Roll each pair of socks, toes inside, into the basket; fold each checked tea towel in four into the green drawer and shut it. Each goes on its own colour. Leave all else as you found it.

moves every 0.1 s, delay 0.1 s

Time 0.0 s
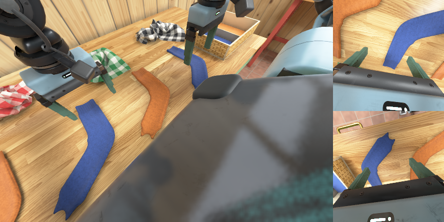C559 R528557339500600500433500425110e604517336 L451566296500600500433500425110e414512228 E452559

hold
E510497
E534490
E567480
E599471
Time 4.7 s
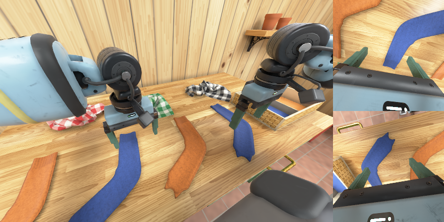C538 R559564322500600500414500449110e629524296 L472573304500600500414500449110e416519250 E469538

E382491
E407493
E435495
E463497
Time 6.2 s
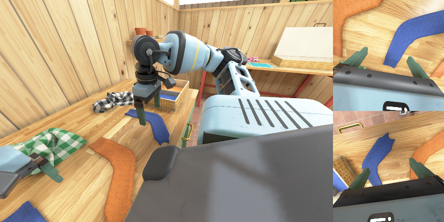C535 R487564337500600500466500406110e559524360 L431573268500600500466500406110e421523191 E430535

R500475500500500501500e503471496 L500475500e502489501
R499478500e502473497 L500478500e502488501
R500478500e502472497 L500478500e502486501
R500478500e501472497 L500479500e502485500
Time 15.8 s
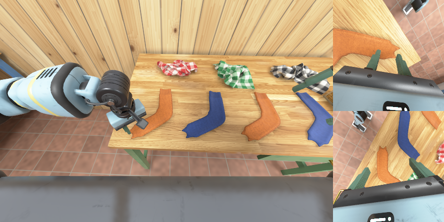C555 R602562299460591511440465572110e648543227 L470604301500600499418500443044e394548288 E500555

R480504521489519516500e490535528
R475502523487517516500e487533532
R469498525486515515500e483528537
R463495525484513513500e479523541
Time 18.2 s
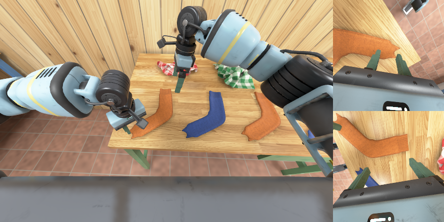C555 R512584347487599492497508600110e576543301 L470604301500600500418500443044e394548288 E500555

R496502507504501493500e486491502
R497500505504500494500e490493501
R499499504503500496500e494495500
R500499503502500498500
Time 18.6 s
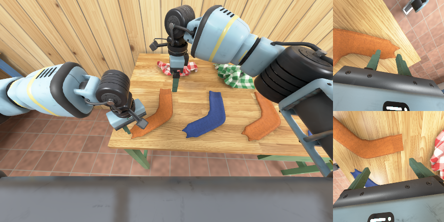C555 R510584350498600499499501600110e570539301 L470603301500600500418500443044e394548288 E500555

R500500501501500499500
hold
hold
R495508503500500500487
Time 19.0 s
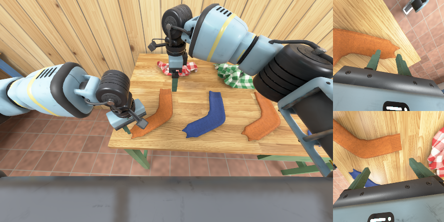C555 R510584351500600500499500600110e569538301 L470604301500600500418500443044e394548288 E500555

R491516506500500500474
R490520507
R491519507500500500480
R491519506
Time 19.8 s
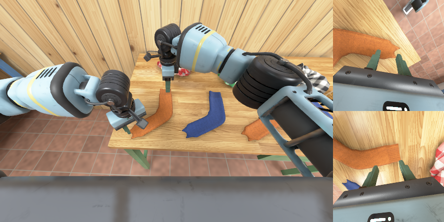C555 R503598356500600500499500600057e557544301 L470604301500600500418500443044e394548288 E500555

R491517507501500500500
R494510505
R497503502
hold
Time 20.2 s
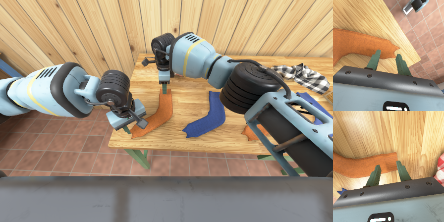C555 R499605358500600500499500600044e550547300 L470604301500600500418500443044e394548288 E500555

R500500500
hold
R500502500 L501502501
R501503499 L502505502
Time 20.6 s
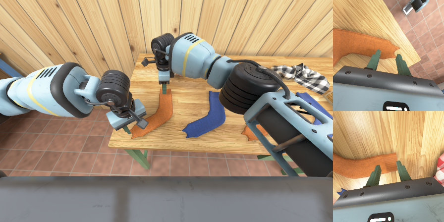C555 R499605358500600500499500600044e550547300 L470604301500600500418500443044e394548288 E500555

R501504499 L502506502
R501504500 L502506502
R500503499 L502505501
R501503499 L502505501
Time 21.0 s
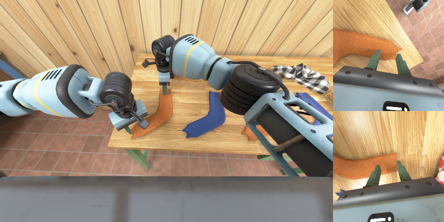C555 R500606358500600500499500600044e550548300 L471606302500600500418500443044e395550288 E500555

R501504499 L502506501
R501504499 L502506501
R501504500 L501505501
R501504500 L501505500
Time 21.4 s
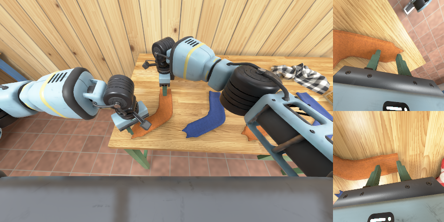C555 R500608358500600500499500600044e551549300 L472608303500600500418500443044e396551289 E500555

R500504500 L501505500501501500500
R500505500 L500504500
R500505499 L499504500500500500500
R500504499 L499504501
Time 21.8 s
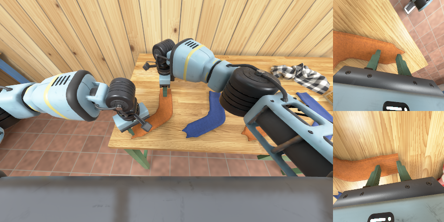C555 R500610358500600500499500600044e551550300 L472610303500600500417500444044e396552289 E500555

R500503500 L500504501
R500504501 L500505500
R500500500 L500500500
hold
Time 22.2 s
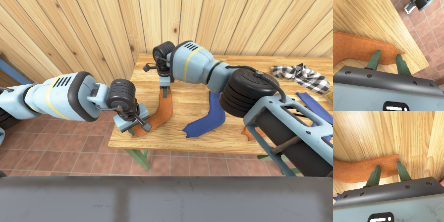C555 R500611358500600500499500600044e551551300 L472611303500600500418500443044e396553289 E500555

hold
hold
hold
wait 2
R500501501 L500501500
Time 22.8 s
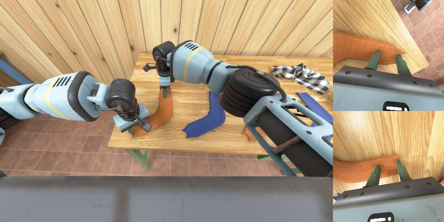C555 R500611357500600500499500600044e551551300 L472611303500600500418500443044e396552289 E500555

R500502501 L500502500
R500503500
R500504500 L500503500
R500505500
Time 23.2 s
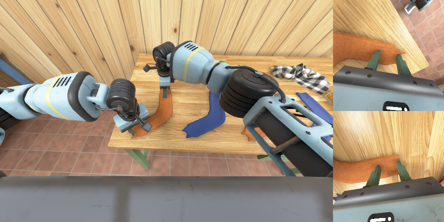C555 R500611358500600501499499600044e551551300 L472611303500600500418500443044e396553289 E500555

R500504500500500500494 L500503500500500500495
hold
hold
hold
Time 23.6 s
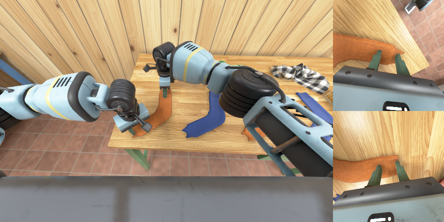C555 R500611358500600501499499600039e551551300 L472611303500600501418501443039e396553289 E500555

R501504500499500500495 L500503500499500501494
hold
R500503500500500499495 L499503500500500500496
hold
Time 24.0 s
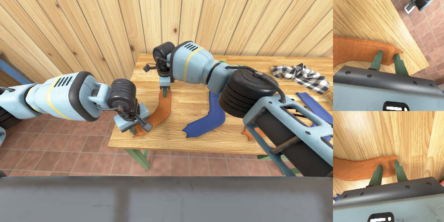C555 R500611358500600501499499600029e551551300 L472611303500600500418500443029e396553289 E500555

R500504500500500500495 L499503499499500500494
hold
R501503500499500500495 L499503500499500501495
hold
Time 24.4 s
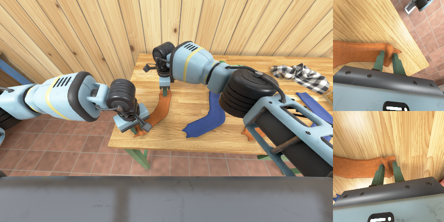C555 R500611358500600501499499600020e551551300 L472611303501600500418501443019e396553289 E500555

R500504500500500500494 L499503500500500500495
hold
R501504500499500500496 L499503499499500501496
L499503499499500501500
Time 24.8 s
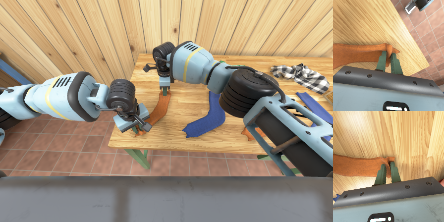C555 R500611358500600501499499600010e551551300 L472611303501600501418501443010e396553289 E500555

L499504500500500500497
R501504500500500499500
L499503499499500501504
R500503500
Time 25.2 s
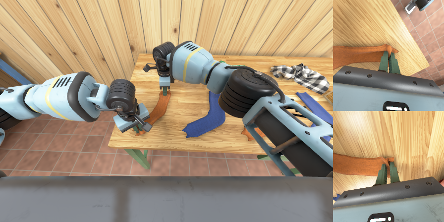C555 R500611358500600501499499600010e550551300 L472611303501600501418501443006e396553289 E500555

R501503500500500500497 L499503500499500500497
R501504500
hold
L499504499500500501503
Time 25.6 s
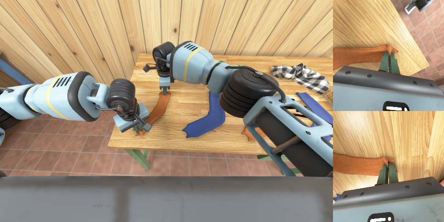C555 R500611358500600501499499600005e551551300 L472611303501600500418501443004e396553289 E500555

L499503499500500501495
hold
hold
hold
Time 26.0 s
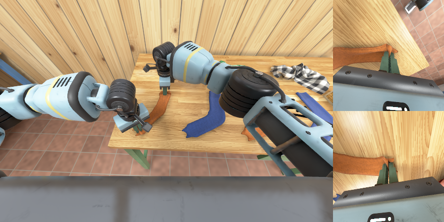C555 R500611358500600501499499600005e551551300 L472611303500600501418501443003e396553289 E500555

L500504499
hold
L499503499
hold
hold
R500503500
hold
hold
R501504500
hold
L499504499
hold
hold
L499503499
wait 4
L499504499
hold
hold
L499503499
hold
hold
hold
R501503501
L499504499
R501504500
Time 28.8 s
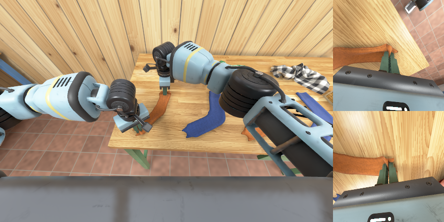C555 R500611358500600501499499600005e551551300 L472611303500600501418501443003e396553289 E500555

R501504500500500500495
L499503499
hold
hold
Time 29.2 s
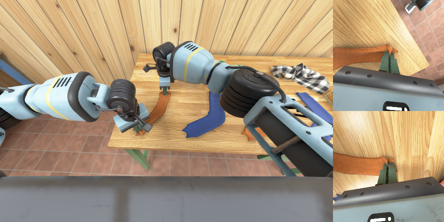C555 R500611358499600501499499600003e551551300 L472611303500600501418501443003e396553289 E500555

hold
L499504499
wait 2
R501497497499500499500 L502497501
R501491493 L504491502
R500487492 L506487503499500500500
R500486492 L506486503
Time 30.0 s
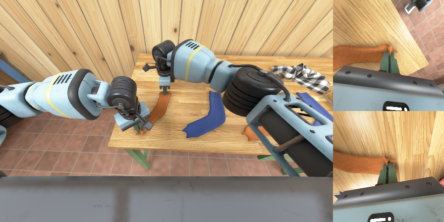C555 R500609355500600500499500600003e553550300 L473609303500600500418500443003e397552289 E500555

R500484493 L505484504
R500482494499500500500 L504482504499500500500
R500479495 L503480502
R499477497 L502478502
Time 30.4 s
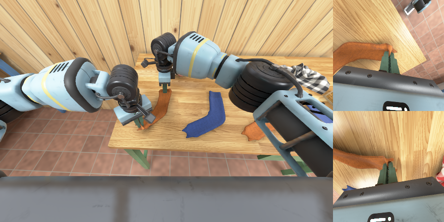C555 R500601353500600500499500600003e557547301 L475601305500600499418499443003e399549291 E500555

R498474499 L502476502
R498472500 L502474501
R499474501 L501474500
R500475502 L501473500
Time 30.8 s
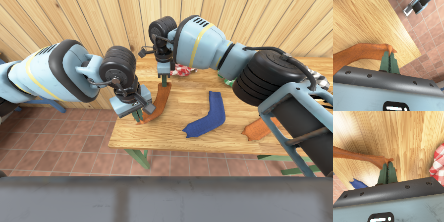C555 R499590352500600500499500600003e557541301 L476591306500600499418500443003e400544292 E500555

R501475501 L500474500
R501476500 L500476501
R501484500 L500486501
L500496500
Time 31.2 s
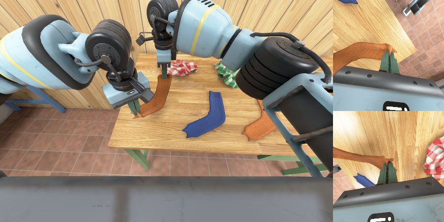C555 R500579353500600500499500600003e556535301 L476580306500600499418500443003e401538293 E500555

Le501496500
hold
hold
hold
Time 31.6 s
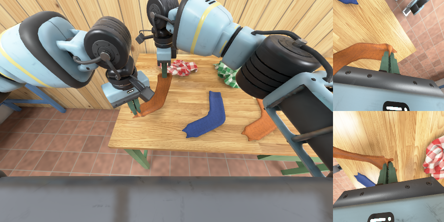C555 R500579353500600500499500600003e555534301 L476580306500600499418499443003e401537293 E500555

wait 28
B500499500
B500496500
B500494500
B500491500
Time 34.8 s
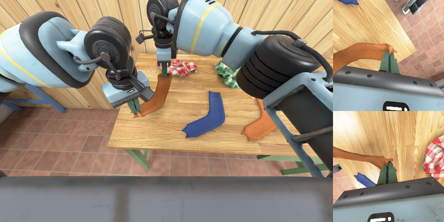C555 R500579353501600500499500600003e555534301 L476580306500600499418499443003e401537293 E500555

B499488500
B499485500
B500483500
B500481500
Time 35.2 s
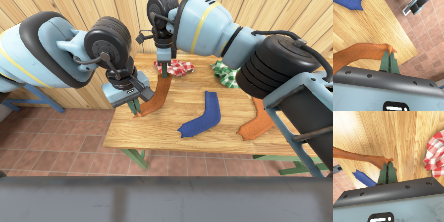C555 R500579353500600500499500600003e555534301 L476580306500600499418499443003e400537293 E500555

B499478500
B499476499
B499474499
B499472500
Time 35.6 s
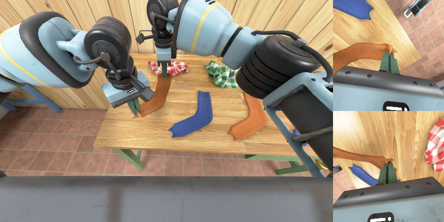C555 R500579353500600500499500600003e554534301 L476580306500600499418499443003e400537293 E500555

B499469500
B499468500
B499467500
B499465500
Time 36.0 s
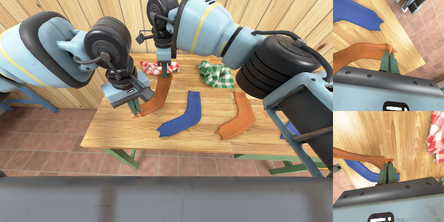C555 R500579353500600500499500600003e553534301 L476580306500600499418499443003e399537293 E500555

B499463499
B499463499
B499462500
B499461500
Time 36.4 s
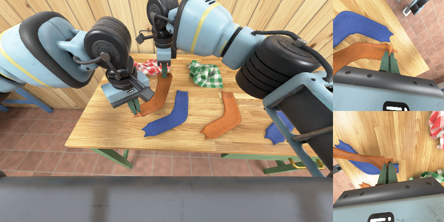C555 R500579353500600500499500600003e553534301 L476580306500600499418499443003e399537292 E500555

B499461500
B499461499
B499460500
B499460500
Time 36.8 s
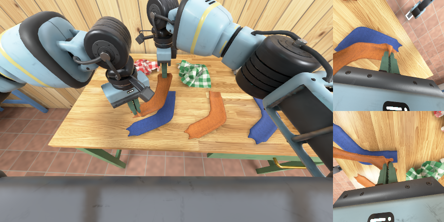C555 R500579353500600500499500600003e553534301 L476580306500600499418499443003e399537292 E500555

B498460500
B498461499
B499461499
B499463500
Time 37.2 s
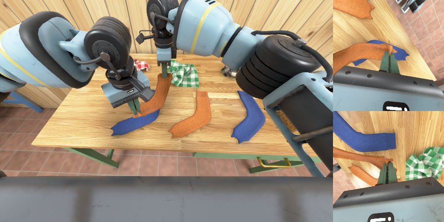C555 R500579353500600500499500600003e553534301 L476580306500600499418499443003e399537293 E500555

B499464500
B499465500
B499466500
B499467500
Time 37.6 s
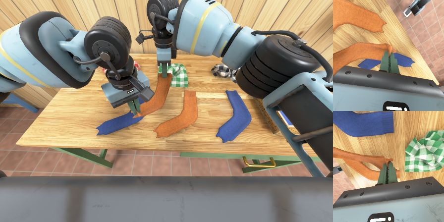C555 R500579353500600500499500600003e554534301 L476580306500600499418499443003e399537293 E500555

B499469499
B499471499
B499473500
B499475500
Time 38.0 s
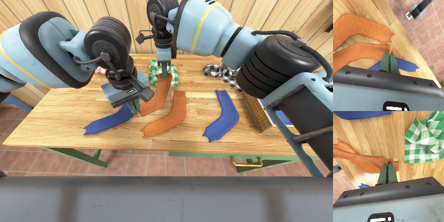C555 R500579353500600500499500600003e554534301 L476580306500600499418499443003e399537293 E500555

B500478500
B500480500
B499482500
B499484500
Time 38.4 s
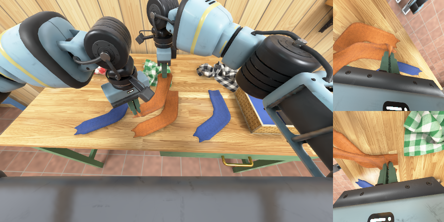C555 R500579353500600500499500600003e554534301 L476580306500600499418499443003e400537292 E500555

B500487500
B500490500
L499500501 B500493500
B500496500
